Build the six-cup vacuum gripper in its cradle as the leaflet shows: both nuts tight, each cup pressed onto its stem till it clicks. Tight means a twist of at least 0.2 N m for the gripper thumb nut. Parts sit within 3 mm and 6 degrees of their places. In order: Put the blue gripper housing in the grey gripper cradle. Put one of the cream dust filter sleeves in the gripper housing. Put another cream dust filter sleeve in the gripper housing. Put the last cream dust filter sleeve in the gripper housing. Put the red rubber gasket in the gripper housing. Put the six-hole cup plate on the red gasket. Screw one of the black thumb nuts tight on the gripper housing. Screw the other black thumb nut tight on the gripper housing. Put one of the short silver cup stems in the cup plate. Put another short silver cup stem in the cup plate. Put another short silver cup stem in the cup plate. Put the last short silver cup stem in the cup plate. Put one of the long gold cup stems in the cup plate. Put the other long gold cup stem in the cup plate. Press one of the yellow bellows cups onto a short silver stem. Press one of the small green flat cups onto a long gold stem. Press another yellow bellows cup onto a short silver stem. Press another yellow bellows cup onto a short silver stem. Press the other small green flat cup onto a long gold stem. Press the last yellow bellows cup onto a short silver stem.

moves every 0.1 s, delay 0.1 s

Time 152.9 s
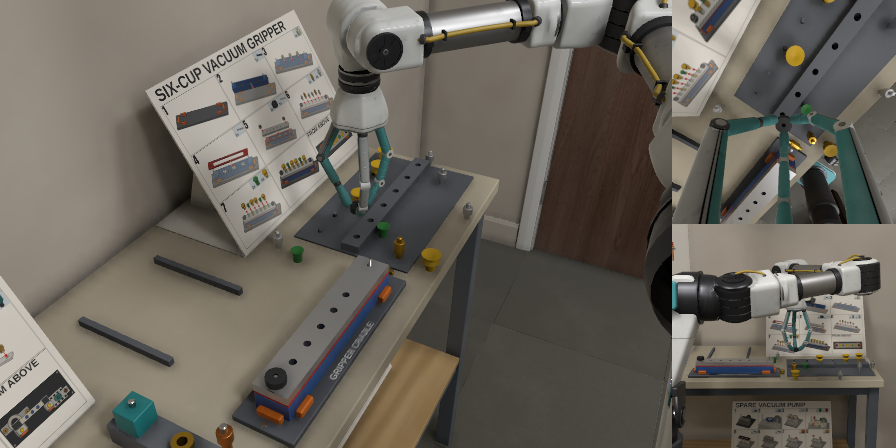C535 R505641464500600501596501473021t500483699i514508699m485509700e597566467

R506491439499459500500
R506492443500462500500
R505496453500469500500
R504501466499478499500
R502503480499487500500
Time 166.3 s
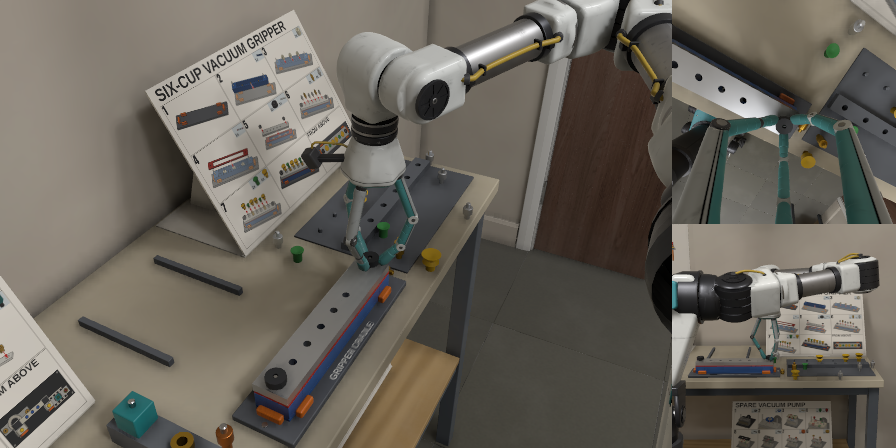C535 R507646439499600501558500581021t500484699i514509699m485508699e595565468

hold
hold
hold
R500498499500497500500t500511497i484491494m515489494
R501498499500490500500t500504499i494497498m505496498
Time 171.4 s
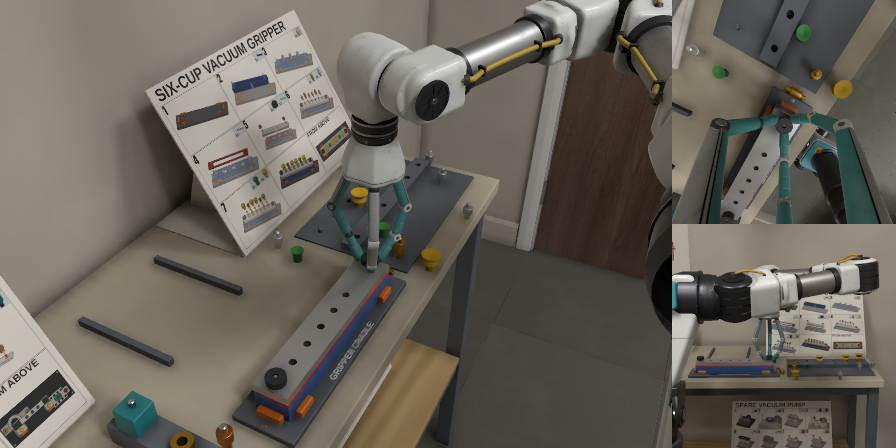C535 R507646439499600501580502441021t500483699i515508700m486509699e595566468

R500498498499568501500e502500500
R500498498499567501500
R500498498499567501500
R500498498499567501500e502500500
R500498498499568501500
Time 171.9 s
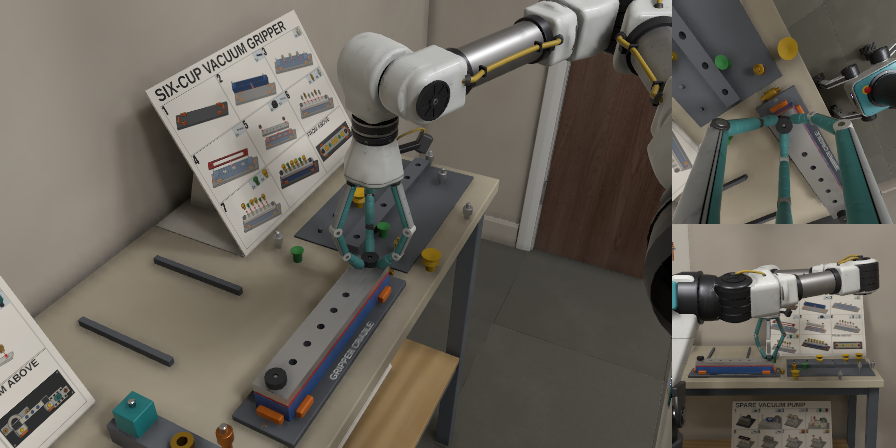C535 R507646439498600501489501401021t500483699i515508699m486509699e595567468

R500498498499568500500e501498500
R500498499499568501500
R500498499499567501500
R500498498499567501500e502500500
R500498498499568501500
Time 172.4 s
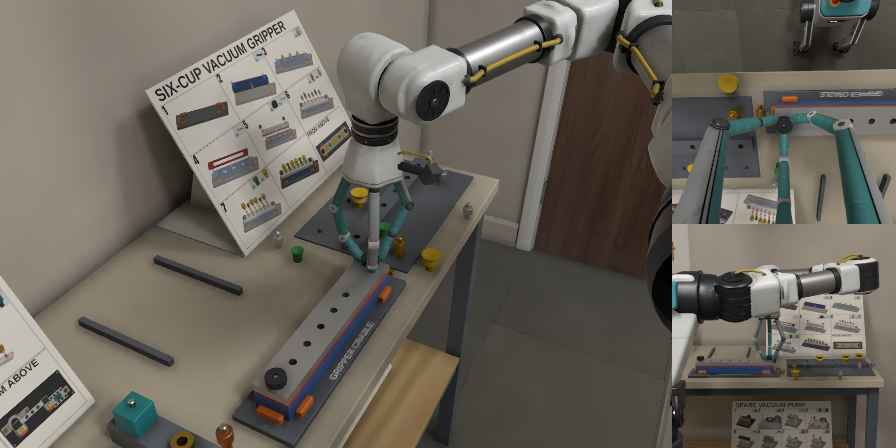C535 R507646439499600501408499460021t500483699i515508699m486508699e595566468

R500498498499568501500
R500498498499568501500e503499500
R500498499499567501500
R500498499499567501500
R500498498499568501500e503499500
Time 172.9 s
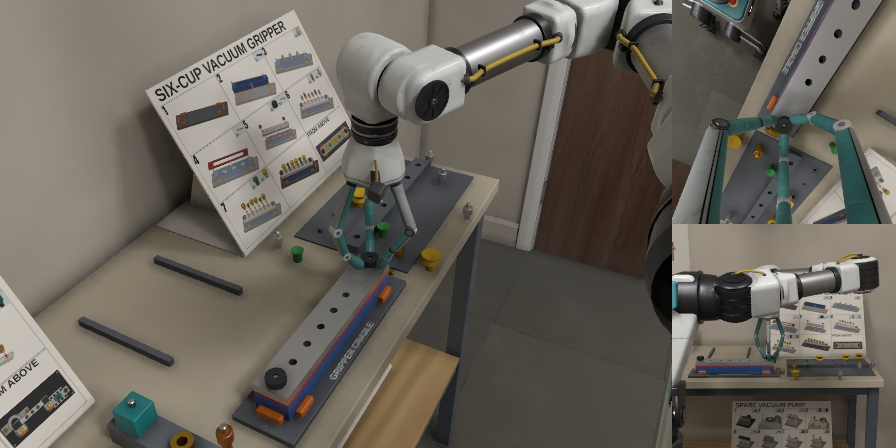C535 R507646439499600501419498559021t500483699i514508699m485508699e595566468

R500498498499568501500
R500498498499568501500
R500499499500567501500
R501498499500567501500e502500500
R500498499499567501500
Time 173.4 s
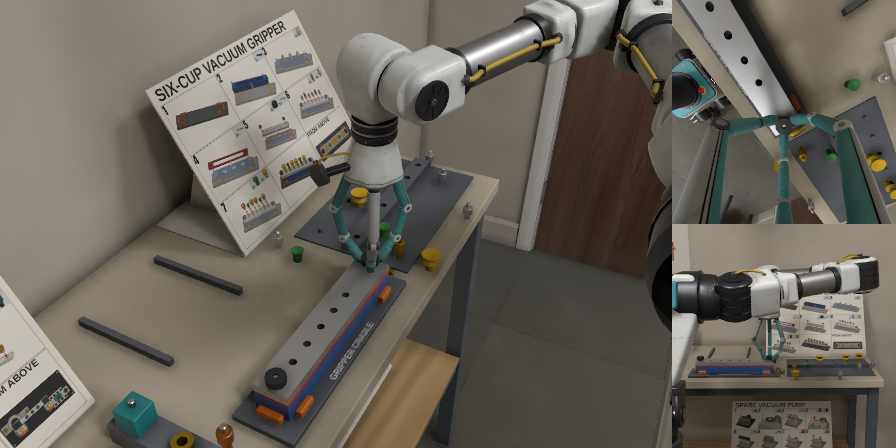C535 R507646439499600501511499599021t500484699i514508699m485508699e595566468

R500498499499564501500
R501498499499545501500
R501498498500523500500
hold
hold
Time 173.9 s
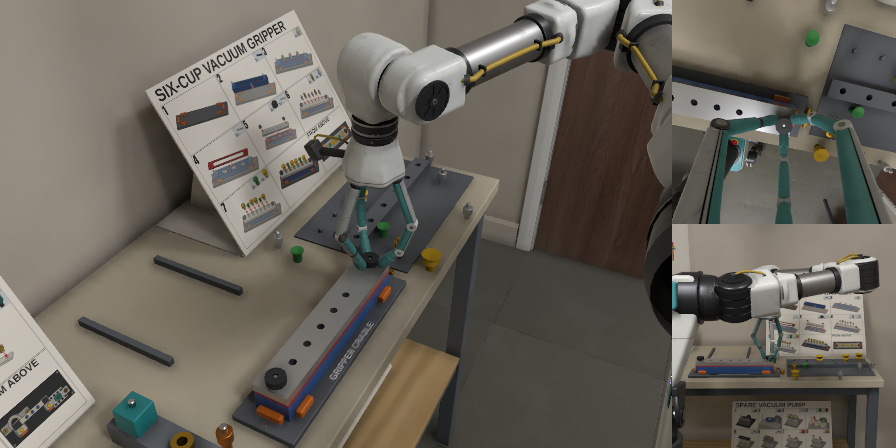C535 R507646439499600501573500569021t500483699i515508699m485508699e595566468

hold
R501498499500496500500t500511496i483491494m516491494
R501498499500490500500t500504499i494497498m505497498
R501498499501471500500t500499500i501500500m499500500e501499499
R500498499501452500500t500499500i501500500m499501500
R500499498501438499500t500499500i502501500m499502500
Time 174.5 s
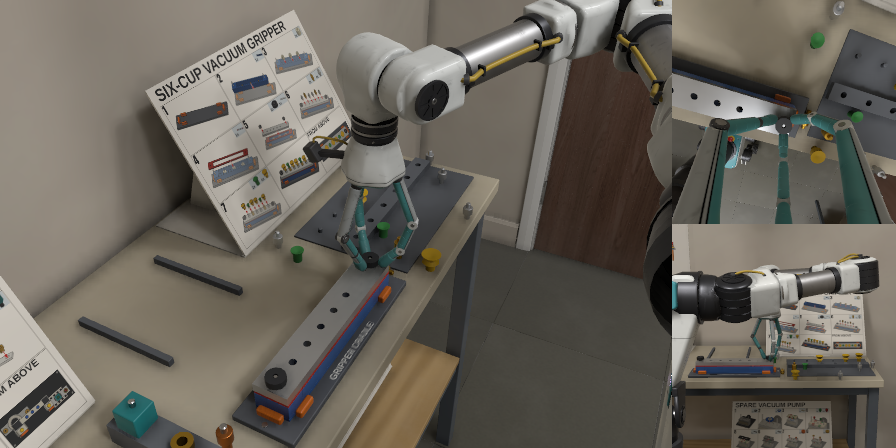C535 R507646439499600501563500578023t500482699i515509700m484508699e595566468

R500499499501434499500t500498500i502501500m499502500e501501500
R500499499501433499500t500497500i503501500m498502500
R501498499501432500500i504502500m497502500
R501499499501432499500t500498500i503501500
R500499499501432499500
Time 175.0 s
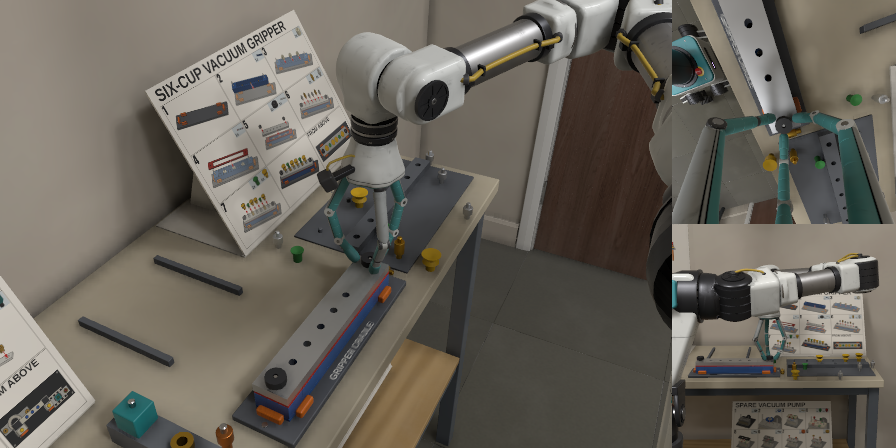C535 R507646439499600501469498595031t500478699i519511700m481511700e595566468

R500499499501433499500t500499500e501498500
R500498498501433499500
R501498498501433499500
R500498498501432499500
R500499499501432499500e504501501
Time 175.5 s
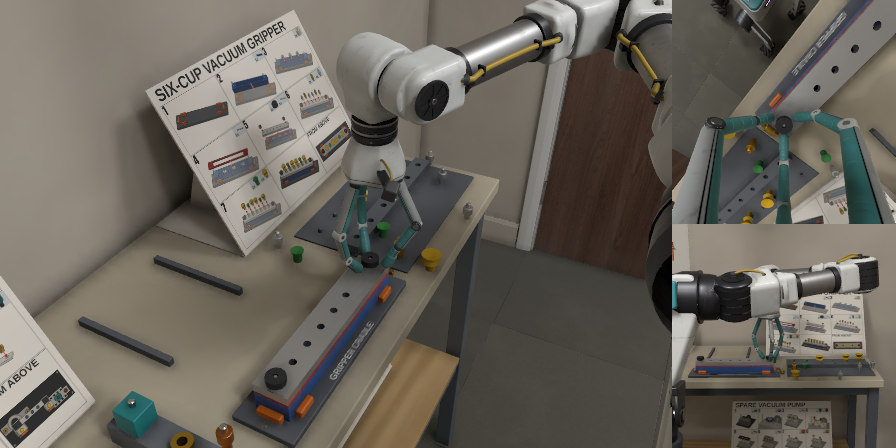C535 R507646439499600501401499511034t500477699i520512700m480512700e595566468

R500499499501433499500
R500499499501433499500
R501498498501433499500e502502500
R501499498501432499500
R501499499501432500500e502500499
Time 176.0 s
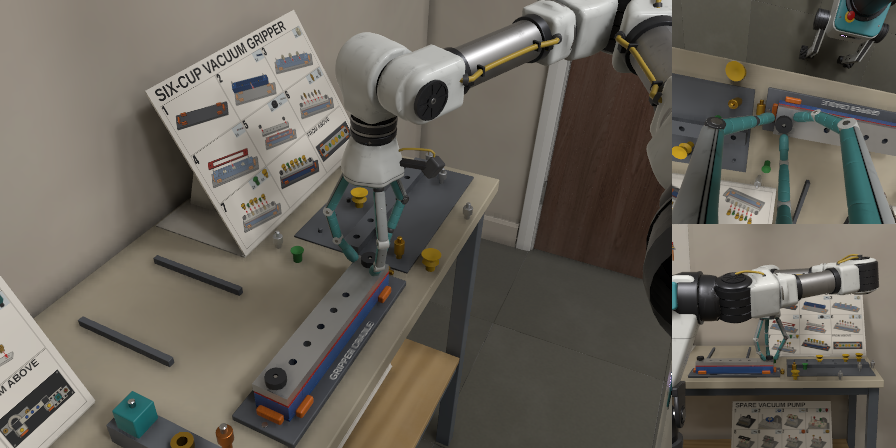C535 R507646439499600501441500419034t500477699i520512700m480512700e595566468

R500499499501432500500
R500499499501433500500
R500499498501433499500
R500499499502433499500e500500500
R500498499502432499500
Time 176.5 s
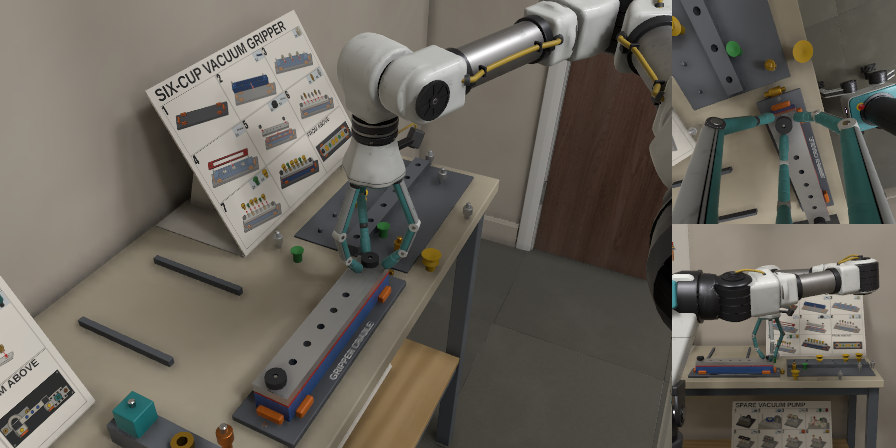C535 R507646439499600501531501405034t500477699i520512700m480512700e595567468

R501498499501432500500
R501498498501433499500e502501500
R501499499501433499500
R500499498501433499500
R500499499501436499500e502500500
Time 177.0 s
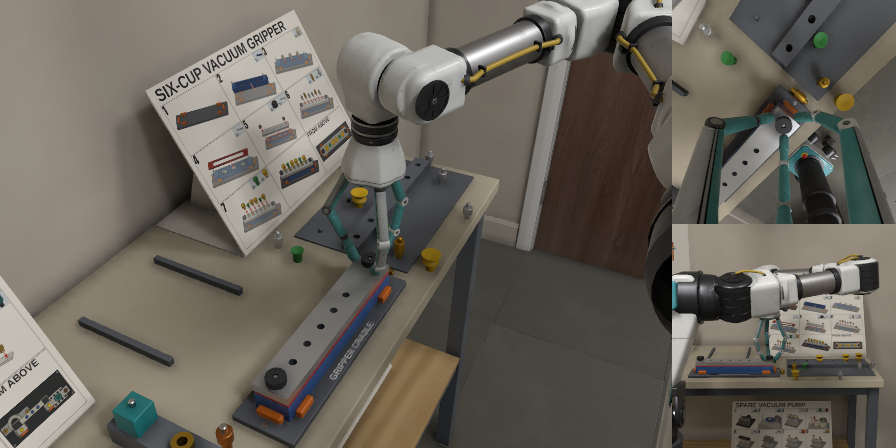C535 R507646439499600501599501489034t500477699i520512700m480512700e595567468

R501499499501456500500
R500498499500478500500
R500499498500493500500
hold
hold
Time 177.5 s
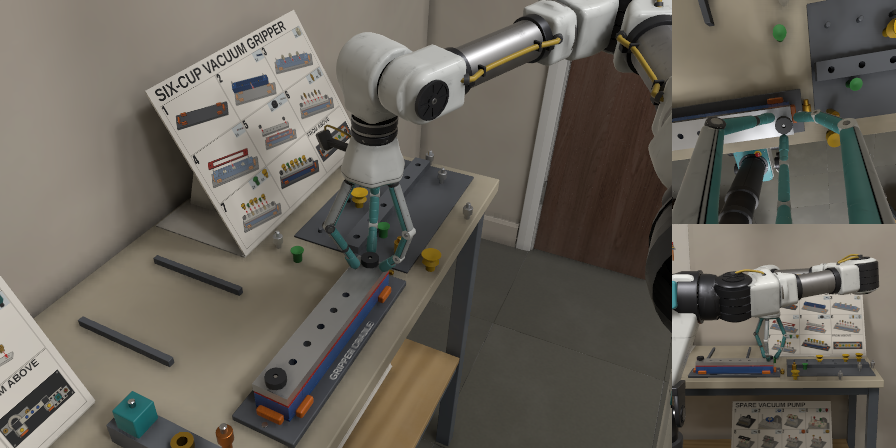C535 R507646439499600501592501538034t500477699i520512700m480512700e595566468

Rt500502501i497498500m502499500
R501498499500502500500t500504501i495497500m504498500
R501498499500504500500t500504500i495497500
R501498499500510500500t500506500i495497500m504498500
R500499499500528501500t500506500i495497500m504497500
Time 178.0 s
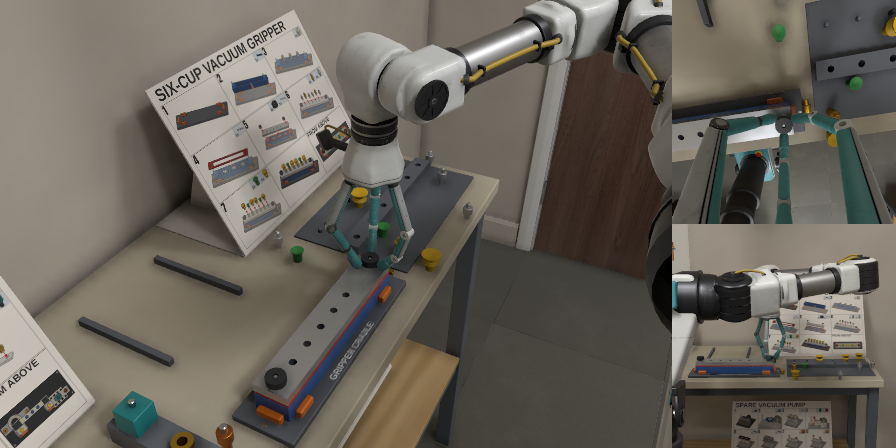C535 R507646439499600501594501533025t500481700i516509700m484510700e595566468

R500499498500548501500t500501500i499500500m504497500
R501499499499561501500t500505498i493497497m505496498e503501500
R501499499499566501500t500511496i484492494m513492495
R500499499499567501500t500518493i477488490m520488491
R500499498499567501500m521487491e502500500
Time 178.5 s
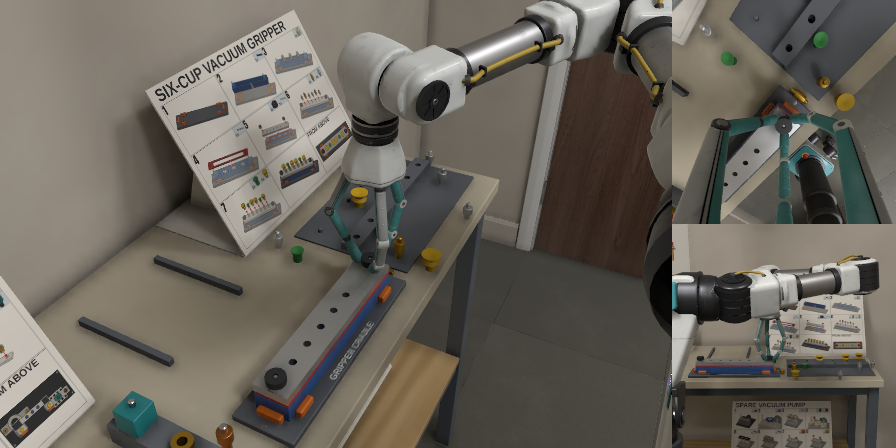C535 R507646439498600501591502458022t500483700i515508700m485509700e595567468

R500499498499568501500i478488491
R500498498499568501500
R500498498499568500500e500498500
R500498499499567500500
R500498499499567501500
